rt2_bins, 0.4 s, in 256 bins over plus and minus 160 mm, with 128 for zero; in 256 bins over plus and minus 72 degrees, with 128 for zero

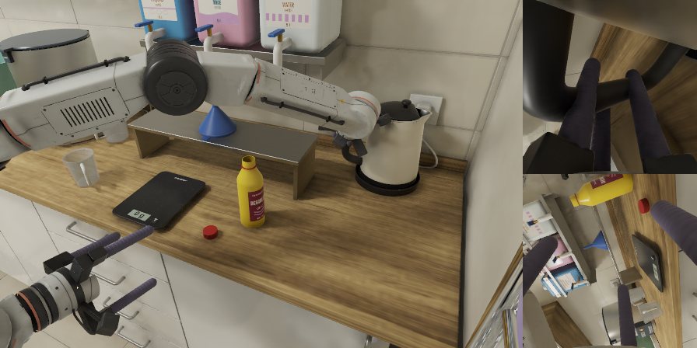R 345 305 140, 14 97 -21, 47 -25 -85, 116. L 566 908 123, -25 74 -62, 61 -38 -70, 36. Camera 760 21 599, -39 73 -56, 89 45 -4

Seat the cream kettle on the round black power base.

0 128 128 128 128 128 128 0 128 128 128 127 128 128 255
